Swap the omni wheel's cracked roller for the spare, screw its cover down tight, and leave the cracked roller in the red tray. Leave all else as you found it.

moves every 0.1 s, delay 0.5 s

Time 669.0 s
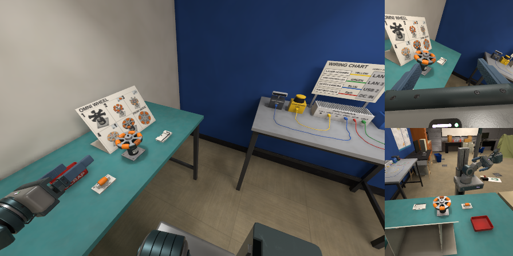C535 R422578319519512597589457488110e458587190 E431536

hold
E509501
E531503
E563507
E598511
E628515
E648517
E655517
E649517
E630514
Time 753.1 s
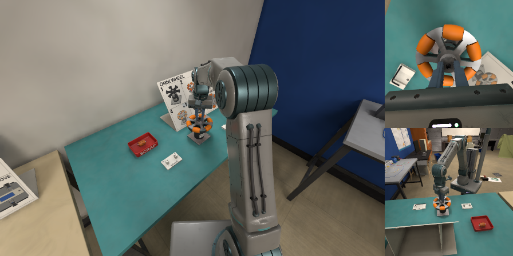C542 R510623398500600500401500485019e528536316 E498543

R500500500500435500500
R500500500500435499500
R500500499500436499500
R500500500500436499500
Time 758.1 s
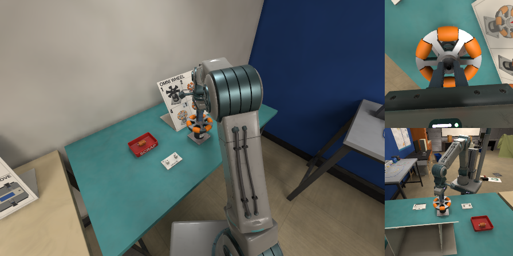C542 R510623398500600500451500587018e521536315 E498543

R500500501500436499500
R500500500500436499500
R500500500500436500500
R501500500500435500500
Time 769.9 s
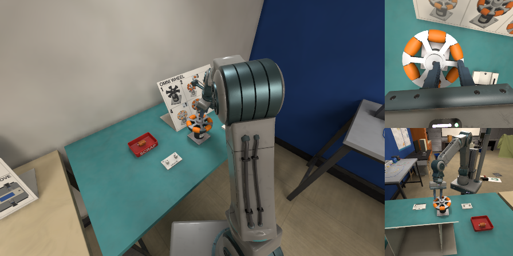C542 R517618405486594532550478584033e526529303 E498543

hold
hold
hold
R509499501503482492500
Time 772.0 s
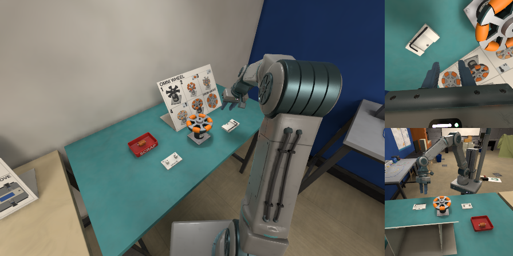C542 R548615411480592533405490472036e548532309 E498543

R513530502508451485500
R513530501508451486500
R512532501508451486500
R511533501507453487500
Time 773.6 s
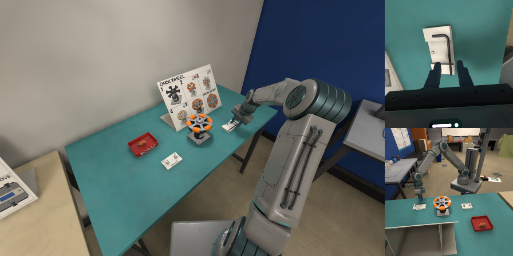C542 R563647413480595523562531428030e571548322 E498543

R498510502
R499504501
hold
R500500500
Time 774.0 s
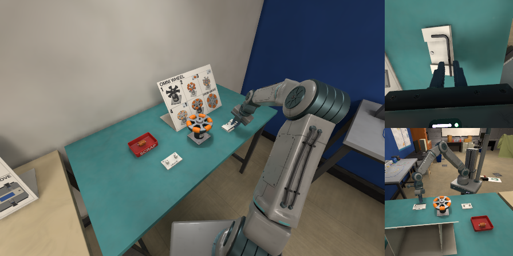C542 R562650413480595523562531428011e572550324 E498543

R500500500500500500489
hold
hold
hold
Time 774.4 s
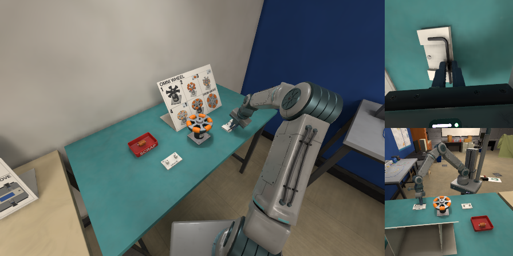C542 R562654414480595523562531428011e572551326 E498543

hold
hold
R500496500
R500491500
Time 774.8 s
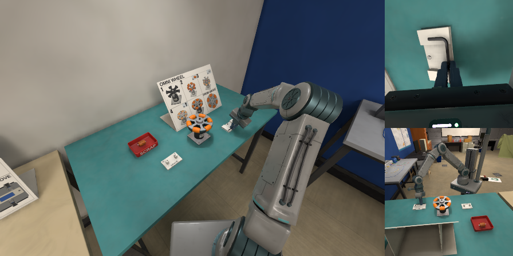C542 R562654414480595523562531428004e572551326 E498543

R498480500499504503500
R495471500498510507500
R491464499494521513500
R487462499491531519500
R485461499489536523500
R484463498487536524500
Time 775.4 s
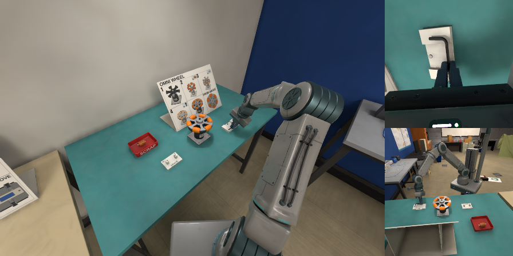C543 R561651414479595523561531427004e572550324 E498543

R484464499485534524500
R482465500483533524500
R480468499482533524500
R477471498480532524500
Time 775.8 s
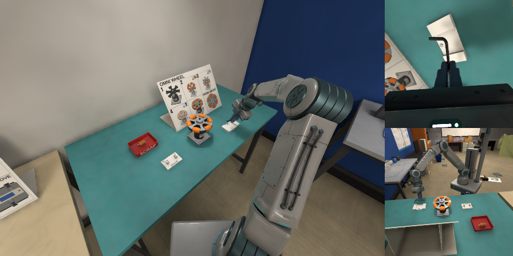C543 R557636414466591524521532408004e570545320 E498543

R473476498478531525500
R470479498477530525500
R466484497475529524500
R463486497474527524500
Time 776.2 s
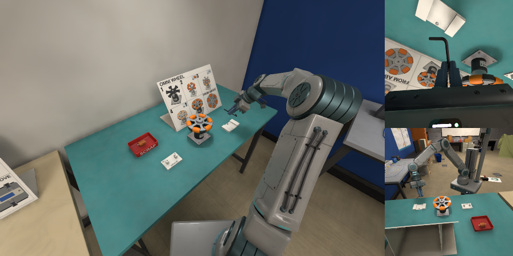C542 R550621414449582524468508406004e569543317 E498543

R461489498473525524500
R461491497472524524500
R460494497470523524500
R461498497470521524500
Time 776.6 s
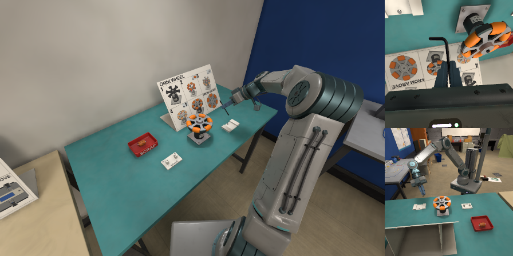C542 R538613413434571525436465431004e566541316 E498543

R469506498474517520500
R478511498480512515500
R488509499489506508500
hold
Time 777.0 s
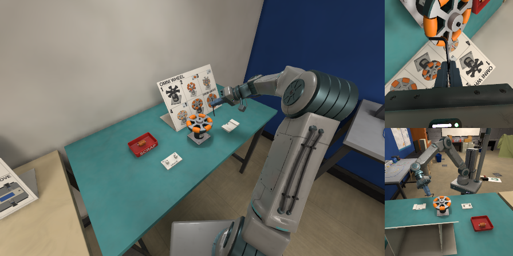C542 R522609412421556525439425476004e564540316 E498543

R500500500
R500499500500500500500
R500500500
R501501500
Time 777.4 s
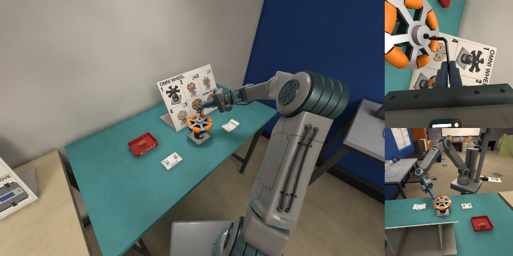C543 R512612411415546525456411511004e563542319 E498543

R503503499
R503504499
hold
R499502501
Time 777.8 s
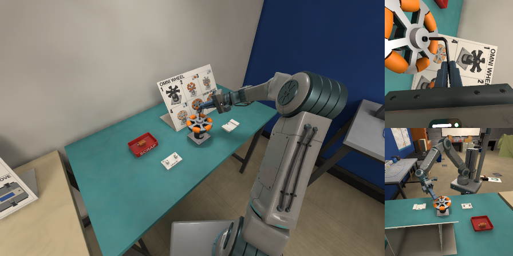C542 R512612411414545525456411511004e563542319 E498543

R498502501
R498502501
hold
R499502500
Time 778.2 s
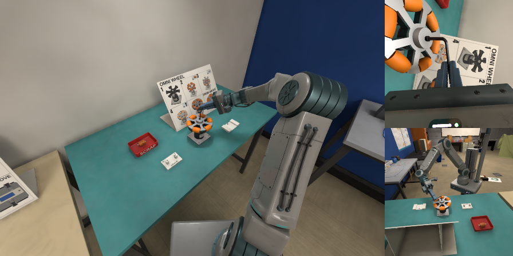C543 R513613411414545525456411511004e564542319 E498543

R500503500
R500504500
hold
hold
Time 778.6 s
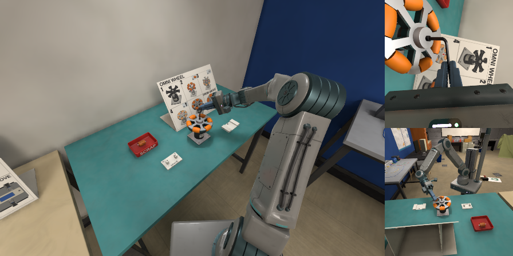C542 R512614411415545525456411511004e564543320 E498543

R503501499498505494500
R506502498497510488500
R509501497494517482500
R511502495491520479500
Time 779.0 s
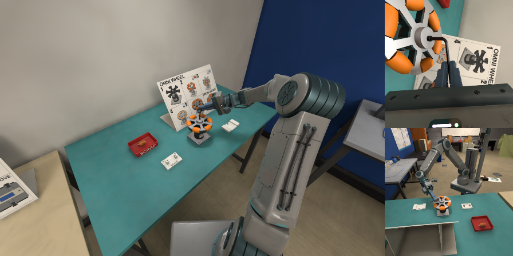C542 R512615411414545525456411511004e564543321 E498543

R512502493488523477500
R512502491486524478500
R512502490484524480500
R511502488483525482500
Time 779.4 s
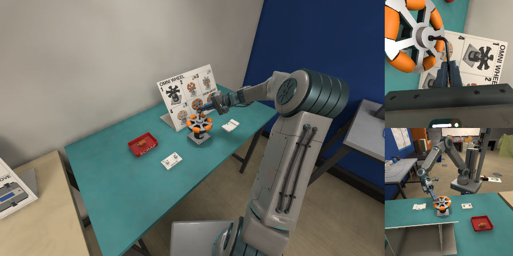C542 R514615411425557533447418521004e558537315 E498543

R511501487482526484500
R510502485481527486500
R508502483480528488500
R507502481480529491500
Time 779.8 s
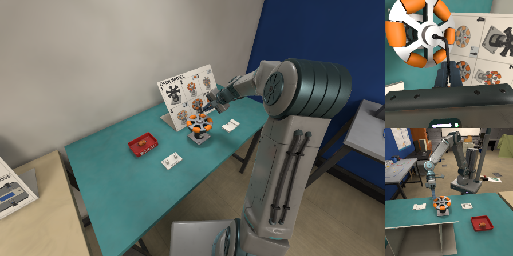C543 R519616409458582540437442552005e544530305 E498543

R505502479481530494500
R503503478483531496500
R501503476486533498500
R498503475488534500500
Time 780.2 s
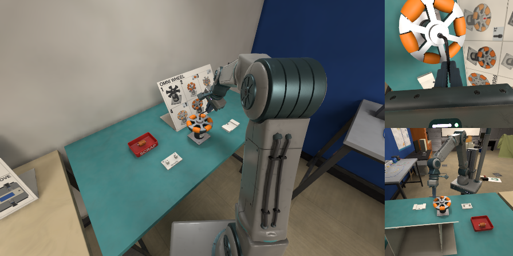C543 R522616405489595528453470583004e533529304 E498543

R495503475492535501500
R492503475495535501500
R488503475496535501500
R485503476496534502500
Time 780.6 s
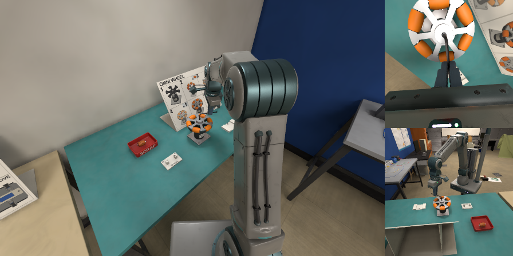C543 R524615399503599511492490599004e527531307 E498543

R481503478496534503500
R478503479497534503500
R476503482497532503500
R475503485497529503500
